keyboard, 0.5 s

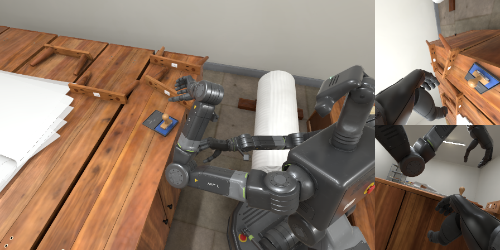R 64 868 488, -73 61 -31, -67 -72 19, 54, tips 15 12 124, 21 81 125, 4 81 125, -12 81 122, -27 83 109. L -47 592 616, -84 50 23, -39 -24 -89, 56, tips 15 -11 124, 21 -82 126, 4 -82 125, -13 -83 121, -27 -85 109. Camera 1182, 0 79 62, 100 0 0

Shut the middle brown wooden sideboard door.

esc
